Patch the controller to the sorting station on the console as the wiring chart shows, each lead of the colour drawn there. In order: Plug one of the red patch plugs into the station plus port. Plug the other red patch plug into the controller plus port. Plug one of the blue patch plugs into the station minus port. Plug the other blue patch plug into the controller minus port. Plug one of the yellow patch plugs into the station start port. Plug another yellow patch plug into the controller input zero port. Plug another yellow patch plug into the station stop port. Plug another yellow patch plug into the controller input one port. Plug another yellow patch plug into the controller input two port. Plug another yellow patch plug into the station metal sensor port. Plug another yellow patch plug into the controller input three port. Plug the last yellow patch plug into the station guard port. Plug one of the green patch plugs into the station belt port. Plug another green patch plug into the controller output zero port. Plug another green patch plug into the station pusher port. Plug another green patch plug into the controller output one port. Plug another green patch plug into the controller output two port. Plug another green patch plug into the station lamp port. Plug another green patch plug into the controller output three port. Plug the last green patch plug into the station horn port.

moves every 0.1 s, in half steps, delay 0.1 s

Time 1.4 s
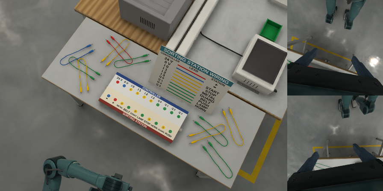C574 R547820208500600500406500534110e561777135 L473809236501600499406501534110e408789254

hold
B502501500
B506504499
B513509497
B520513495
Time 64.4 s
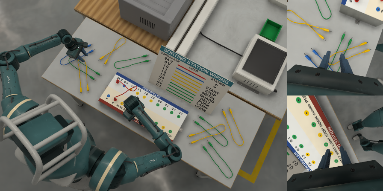C574 R491850323508599492427500431030e533807268 L416853412532594488462501408030e342783373

L506514524496468483500
L508514524496468483500
L507514526498468482500
L507514526500468483500
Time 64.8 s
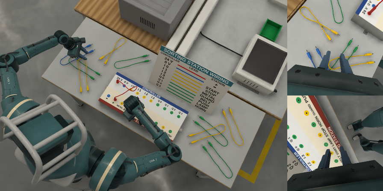C574 R491850323508599492427500431030e533807268 L417856417545589494485501401030e340786372

L507512526500468483500
L507512526500468483500
L505512527502468484500
L505512527504468484500e491506495
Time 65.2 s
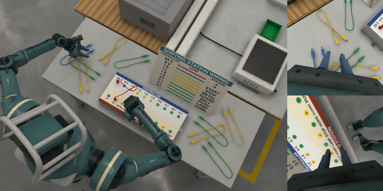C574 R491850323508599492427500431030e533807268 L418859423556582506510501400030e338789370

L505512527505470482500e493506495
L505512527505470482500
L503514527506468485500
L503512525506470485500
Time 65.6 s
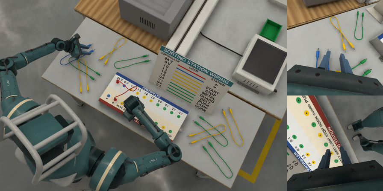C574 R491850323508599492427500431030e533807268 L419862430563573525536501407030e336791368

L504510523505474487500
L502506518505482491500
L501504509504490495500
L500502504501496498500
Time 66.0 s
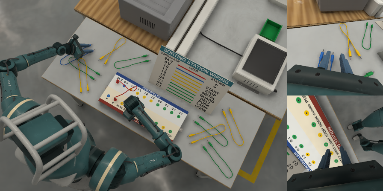C574 R491850323508599492427500431030e533807268 L419864434563567538551501414030e337793368

hold
hold
hold
L500518500501498498500
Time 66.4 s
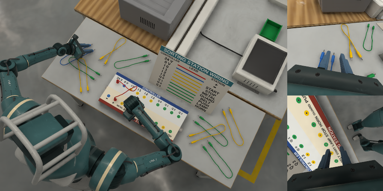C574 R491850323508599492427500431030e533807268 L419865434563567539552501415030e337793368

L498534499501498496500
L498544499503500497500
L497542501503500497500
L498534499
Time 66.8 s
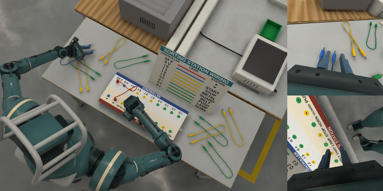C574 R491850323508599492427500431030e533807268 L419872434565565540552501415030e339798366

L498522499
L497510501
hold
hold
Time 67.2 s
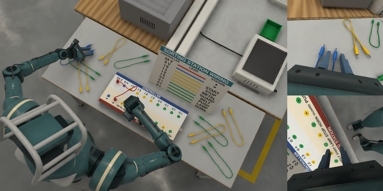C574 R491850323508599492427500431030e533807268 L419875434565564541553501415030e340803364

L500504500500500500470
L500502500
hold
hold
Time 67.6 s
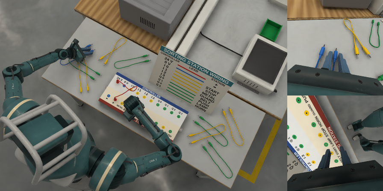C574 R491850323508599492427500431030e533807268 L419875434565564541553501415014e340803364

hold
hold
hold
hold
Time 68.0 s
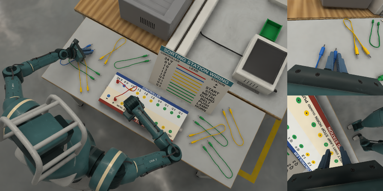C574 R491850323508599492427500431030e533807268 L419875434565564541553501415010e340803364

hold
hold
hold
R500500500500500500520 L503500499
Re507488503 L503496499
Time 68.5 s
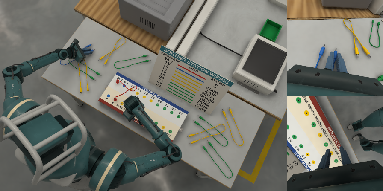C574 R491850323508599492427500431030e533807268 L419875434565564541553501415010e340803364

R500498500502500501500 L500490500499500502500
R502496501e509484499 L497482501499500504500
R501498498501498503500e508488497 L496476499499502504500
R503498499503498503500 L496470499497506503500
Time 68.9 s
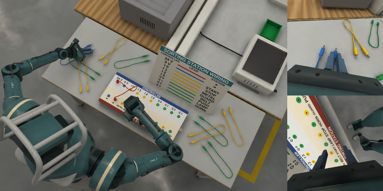C574 R491849323507599493427500431050e535804268 L419873434564565540552501415010e339798366

R502498501503500503500 L494460498496508505500
R500496500503500503500 L491450495497510507500
R501496498505498504500 L488444491496514509500
R501496498504498506500 L485440490494516511500
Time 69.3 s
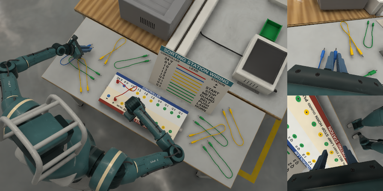C574 R492849323505600495428500431050e535803267 L418865433564568536548501412010e336793367

R503496499504498506500 L485438490496518511500
R502494501506498507500 L483438489496520511500e483462504
R503494499507498505500 L481436488496522511500
R503494499506498507500 L481434488496524511500
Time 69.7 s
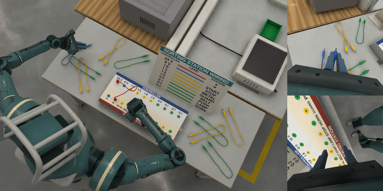C574 R492848322501600498429499430050e537803263 L414852431562575525536502407010e331786367

R503494499506498507500 L481436488495524513500
R503492499508496507500 L480434490497522514500
R501492498510496508500 L480434490498522512500
R501492498509498510500 L483436489498522512500
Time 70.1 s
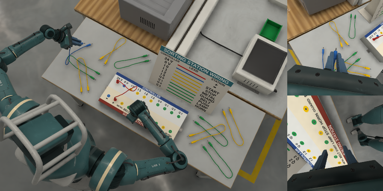C574 R493846322495600505431500428050e539801257 L409835428557581511517502401010e329778367

R502492501509498510500 L483438489499522513500
R503490499509496510500e502500473 L483440489499522513500
R503490497509496510500 L485444490499522513500
R504490500509496510500 L485446490500524511500
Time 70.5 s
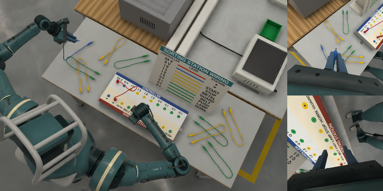C574 R493844322488599510432500427050e540800253 L406823426551586503502502400010e329774368

R504490500509496510500 L486448491500524511500
R503490499509498510500 L486450491500522511500e510476508
R501492496507498509500 L488450491502522511500
R503492497507496509500 L490450492502524511500
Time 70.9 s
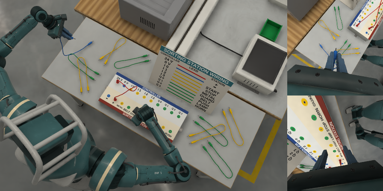C574 R494842321481597517434500425050e541799247 L403812424544590495485502401010e331770370

R503490499509496510500 L492452493503524510500
R503490497509496510500 L492452493503522510500
R503490497508496512500 L490452492503522510500
R503490499508498512500 L490452492505522510500
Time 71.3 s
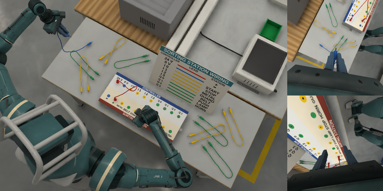C574 R494840321473594522436499423050e542796241 L401801422535593489468502405010e334766372

R503490499509498510500 L490452492505522510500
R501490498509496510500 L490452492505522510500
R503490499509496510500 L490454492505524510500
R503490499507498509500 L490454492505524510500
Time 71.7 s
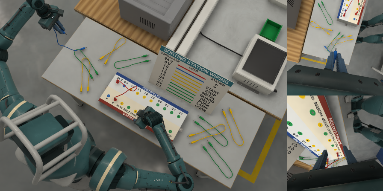C574 R495838320465590527438499421050e542793236 L399790421526596487452502412010e338762374

R503490499507498509500 L490452492505522508500
R503490499507498509500 L490450492507522509500e510464502
R503492499507498509500 L489450494507524509500e509458499
R503492499505496508500 L489452494508524507500e506458496
